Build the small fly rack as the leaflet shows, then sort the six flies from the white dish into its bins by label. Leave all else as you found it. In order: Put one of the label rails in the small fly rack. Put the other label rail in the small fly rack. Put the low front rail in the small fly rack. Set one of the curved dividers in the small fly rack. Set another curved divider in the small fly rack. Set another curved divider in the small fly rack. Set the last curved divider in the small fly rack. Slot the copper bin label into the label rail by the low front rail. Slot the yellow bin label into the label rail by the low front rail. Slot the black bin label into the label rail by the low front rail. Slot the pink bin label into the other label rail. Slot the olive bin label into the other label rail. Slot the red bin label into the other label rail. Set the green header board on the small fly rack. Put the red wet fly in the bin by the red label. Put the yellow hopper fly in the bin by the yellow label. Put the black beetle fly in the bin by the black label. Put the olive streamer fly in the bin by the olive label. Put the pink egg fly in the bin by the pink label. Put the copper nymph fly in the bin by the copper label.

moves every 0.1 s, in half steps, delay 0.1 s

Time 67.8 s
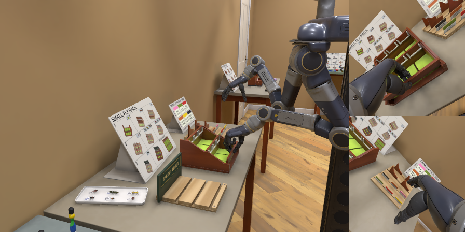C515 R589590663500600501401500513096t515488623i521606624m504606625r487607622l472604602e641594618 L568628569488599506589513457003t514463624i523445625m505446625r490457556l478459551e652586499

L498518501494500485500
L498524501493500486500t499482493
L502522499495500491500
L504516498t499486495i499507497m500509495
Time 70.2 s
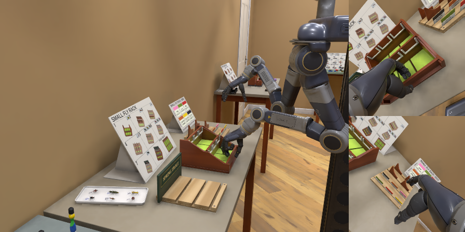C515 R588590663500600500401500513096t515489623i524603625m506604625r490540569l479539561e640593618 L568633569499600501590502457024t515473624i523434626m507434625r490460566l478461559e646590501

R477494491496504502500t500512501i500487500m500488500 L500468496
R453506488491506505500t500513500i500489500m500488500 L495450487
R436520486488510506500t500512500i500488500m500488500 L486442469500502500500
R425532483486512507500t500513500i500488500m500488500 L473446444499504498500
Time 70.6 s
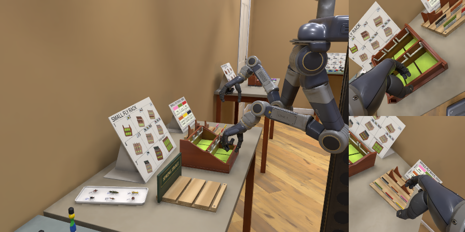C515 R579591661497600494402498518065t515506624i524585625m506588625r490540566l478539560e638593618 L566623566499600501590502456024t515473624i523434626m507434625r490460566l478461559e646590501

R420542481484512508500t500512500i500488500m500488500 L466450425499506498500
R420544481484514508500t500511500i500488500m501488500 L463454420500506500500
R424546479485514510500t500510500i500488500m501488500 L463456420500506500500
R424546476487512509500t500509500i500495500m500488500 L460456419500506500500
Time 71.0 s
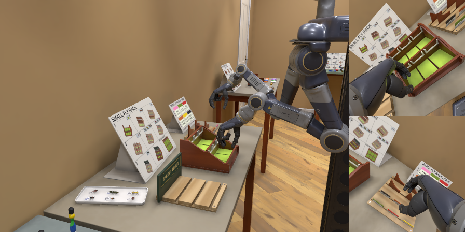C515 R563599657491598483404496527039t515518624i524571626m506574625r490540566l478539560e637593616 L559614552499600501588501453024t515473624i523434626m507434625r490460566l478461559e646590502

R425546478487512509500t500509500i500495500m500495500 L460454419500506500500
R425548481485514510500t500503500m500496500 L459456418500506500500
R433552483487512509500t500504500m500498500 L459458418497506499500
R453554488492508506500t500505499i499497499m500496499l501500499 L461458417497506499500
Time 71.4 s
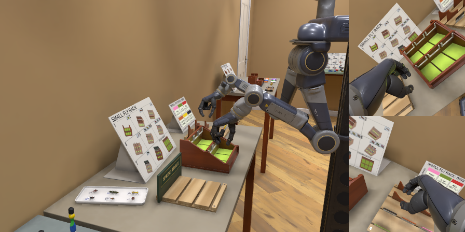C515 R546610652484595473407494536023t515527624i524565626m507566626r490540566l478539560e636593615 L550604534499600501586501449024t515473624i523434626m507434625r490460566l478461559e638593507

R473548492496506505500t500502500i499500500m500499500l501500500 L460458415499506498500
R489534497i500501500 L459456418500506500500
R499520498 L459456418500506500500
L459460418499506498500
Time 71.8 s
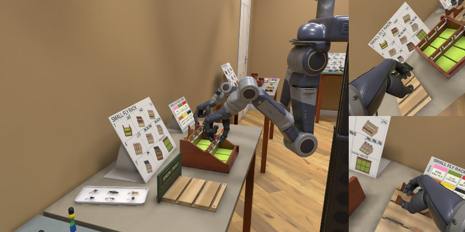C515 R540620651481594471408493539020t515529624i523564625m506564625r490540566l479539560e635593614 L540595516499600501583501444024t515473624i523434626m507434625r490460566l478461559e618596508

R503500501500500500500 L462468418499506498500
R503498501 L465476424500506500500e429484463
L469486437498504501500
L480498458498502501500
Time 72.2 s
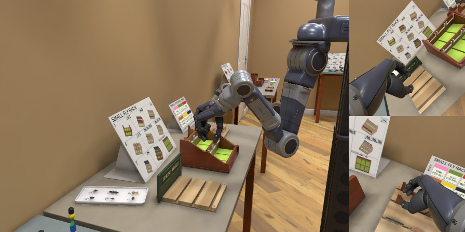C515 R540620651481594471408493539020t515529624i524565625m507564625r490540566l479539560e635593614 L531589497500600500580500440024t515473624i523434626m507434625r490460566l478461559e596593500

L493506479
hold
hold
hold
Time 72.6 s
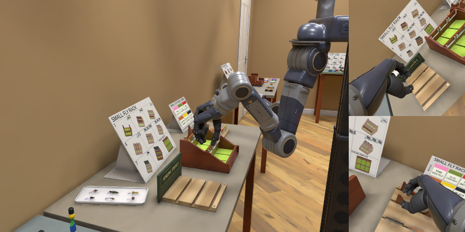C515 R540620651481594471408493539020t515529624i524565625m507564625r490540566l479539560e636593614 L530589494500600500580500440024t515473624i523434626m507434625r490460566l478461559e595593499

hold
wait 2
L501498502
L502498504
hold
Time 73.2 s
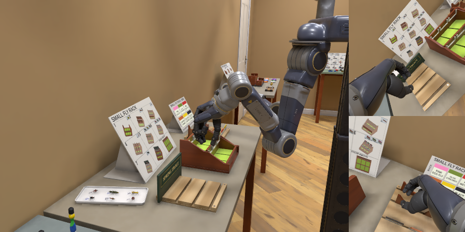C515 R540620651481594471408493539020t515529624i524565625m507564625r490540566l479539560e635593614 L530589494500600500580500440024t515473624i523434626m507434625r490460566l478461559e595593499

hold
hold
R501504502
R499510503499500498500
R499520503
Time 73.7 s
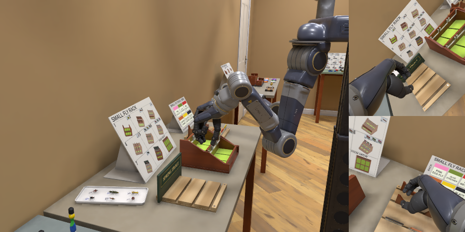C515 R540621651481594470408494539020t515529624i524565625m507564625r490540566l479539560e635593614 L530589494500600500580500440024t515473624i523434626m507434625r490460566l478461559e595593499

R501530502
R503534501
R503532501
R503524501
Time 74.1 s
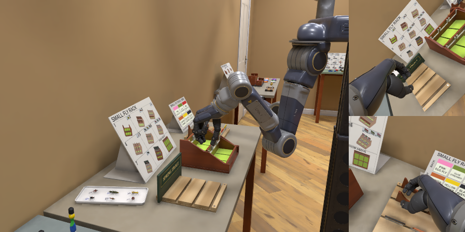C515 R539628651482594470408494539020t515529624i524565625m507564625r490540566l479539560e636593614 L530589494500600500580500440024t515473624i523434626m507434625r490460566l478461559e595593499

R503514501t500504500i500496500m500495500
R502508499t500505500i500495500
Rt500505500i500495500m500494500
R502500499t500505500i500495500m500494500
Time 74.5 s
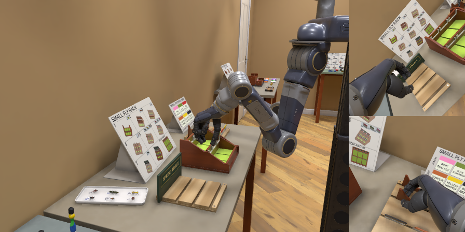C515 R539631652481594470408494539013t515533624i524561625m507560626r490540566l479539560e636593614 L530589494500600500580500440024t515473624i523434626m507434625r490460566l478461559e595593499

Rt500505500i500495500m500494500
Rt500505500i500495500m500494500
Rt500501500i500494500m500499500
Rt500502500m500498499
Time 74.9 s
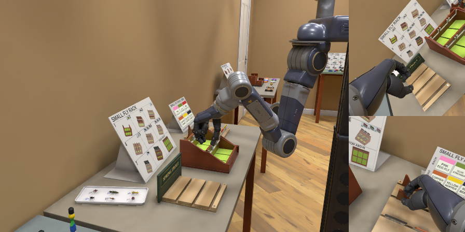C515 R539631652481594470408494539003t515536625i524555626m507555627r490540566l479539560e636593614 L530589494500600500580500440024t515473624i523434626m507434625r490460566l478461559e595593499

Rt501509497i499497498m499495497r500500499l500500499
R502498499t502518494i498495497m499491496r500500497l500500497
R500488500t502523491i498492496m499489495l501500497
R500472500t502521492r500500497
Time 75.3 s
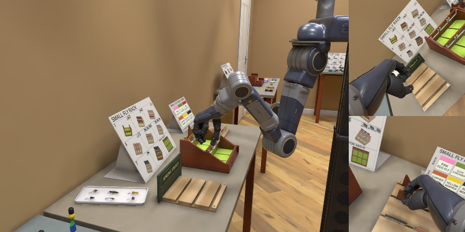C515 R539631651482594470408494539001t515538625i524554625m506554626r490540564l479539558e636593614 L530589494500600500580500440024t515473624i523434626m507434625r490460566l478461559e595593499

R501450497i498491496m499489494r500500497l501501497
R501430497
R501410497r500500497
R502400495500504500500r500501497l500500498
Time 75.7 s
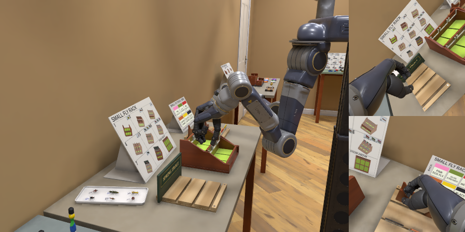C515 R539618651481594471408494539001t515538625i524554625m507554626r490540561l479540555e635593614 L530589494500600500580500440024t515473624i523434626m507434625r490460566l478461559e595593499

R501404479500514500500
R501416459499524498500r500501497l500501498
R499438442499530498500
R500458435500534500500
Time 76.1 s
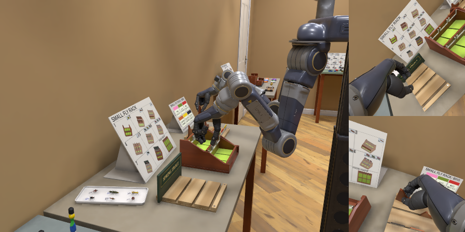C515 R539597643477594474416494554001t515538625i524554625m507554626r490541557l479541552e632592613 L530589494500600500580500440024t515473624i523434626m507434625r490460566l478461559e595593499

R499472433500536500500r500501499l500501499
R500482435499536498500
R500490435499536498500
R502494434498536501500r500501499
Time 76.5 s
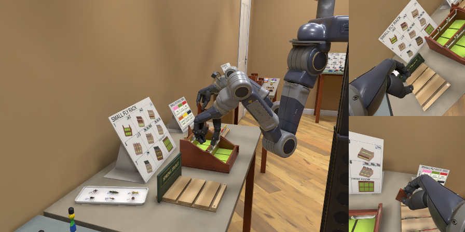C515 R538593629471594481434495575001t515538625i524554625m507554626r490542557l478542551e633593607 L530589494500600500580500440024t515473624i523434626m507434625r490460566l478461559e595593499

R503496433498536501500
R502498436500536500500
R502498436500536500500
R502498434500538500500
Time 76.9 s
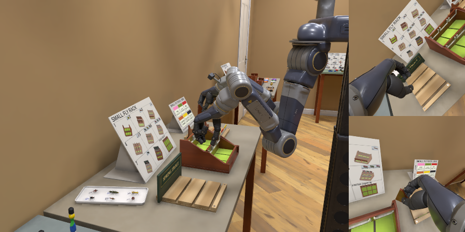C515 R538593614467594490457494590001t515538625i524554625m507554626r490543556l478542551e631592602 L530589494500600500580500440024t515473624i523434626m507434625r490460566l478461559e595593499

R502498436500538500500
R502500436499536498500
R501502436499536498500
R500502435500536500500
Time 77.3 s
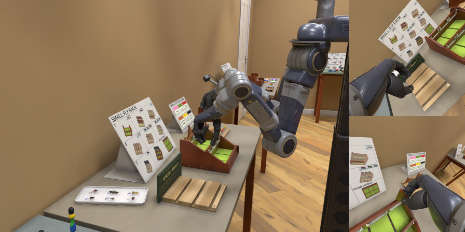C515 R538593600466594500484495599001t515538625i524554625m507554626r490543556l478542551e623588595 L530589494500600500580500440024t515473624i523434626m507434625r490460566l478461559e595593499

R500502435498536501500
R499500433497536499500
R497502434499536498500
R493504436500536500500e465450433
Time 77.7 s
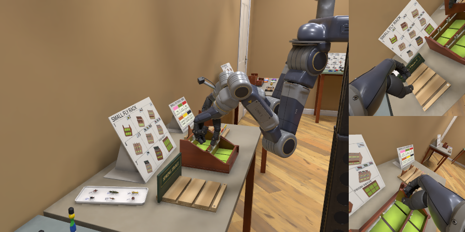C515 R537593585467594509513495599001t515538625i524554625m507554626r490543556l478542551e614580585 L530589494500600500580500440024t515473624i523434626m507434625r490460566l478461559e595593499

R493508438498536501500e474444421
R492516441498534501500e477440426
R489538461500524500500e479452455
R483556484500514500500
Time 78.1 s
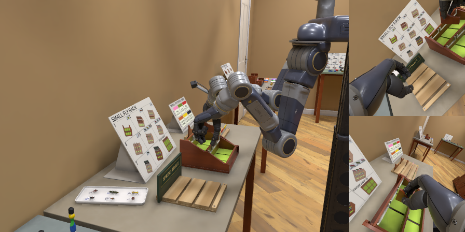C515 R534597574469594517535495594001t515538625i524554625m507554626r490543556l478542551e610571572 L530590494500600500580500440024t515473624i523434626m507434625r490460566l478461559e595593499

R484550499
R489534506497502499500
R496516505
hold
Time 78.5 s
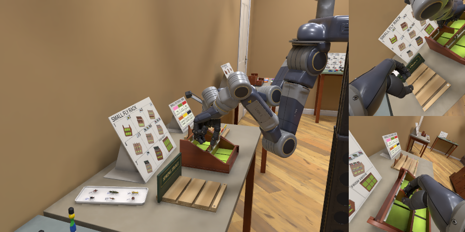C515 R531606573471594518539495592001t515538625i524554625m507554626r490543556l478542551e606566570 L529589494500600500580500440024t515473624i523434626m507434625r490460566l478461559e595593499

hold
hold
hold
L503498501
R505502504495498498500
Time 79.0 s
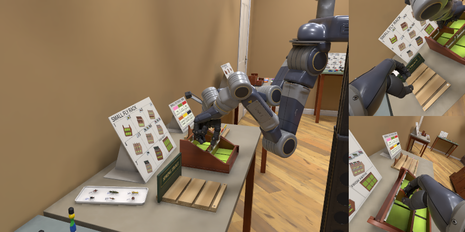C515 R531607573471594517539495592001t515538625i524554625m507554626r490543556l478542551e606565570 L530589494500600500580500440024t515473624i523434626m507434625r490460566l478461559e595593499

R504504507491496496500
R499504507494496497500
R496502505
R496504505
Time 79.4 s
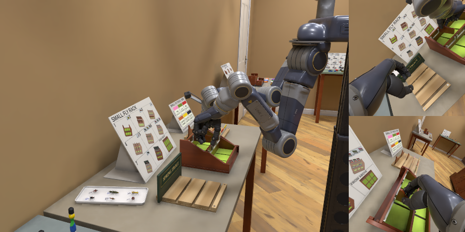C515 R531608574473595513537498593001t515538625i524554625m507554626r490543556l478542551e607566571 L530589494500600500580500440024t515473624i523434626m507434625r490460566l478461559e595593499

R497508504
R501514502
R503520501
R504530503
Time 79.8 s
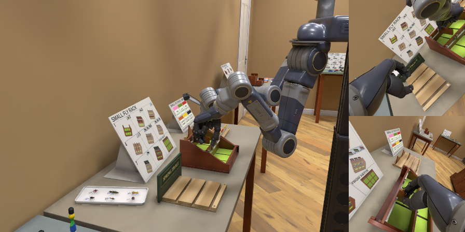C515 R529610574473595513537498593001t515538625i524554625m507554626r490543556l478542551e606566571 L530589494500600500580500440024t515473624i523434626m507434625r490460566l478461559e595593499

R504534503
R503526501
R503516501
hold
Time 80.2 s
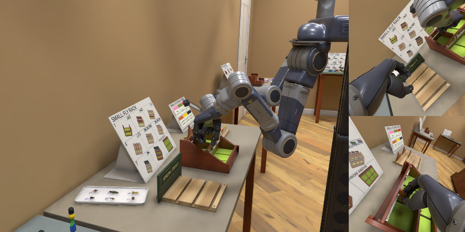C515 R529617574473595513537498593001t515538625i524554625m507554626r490543556l478542551e605566572 L530589494500600500580500440024t515473624i523434626m507434625r490460566l478461559e595593499

hold
hold
R503500501
R504504500500502500500
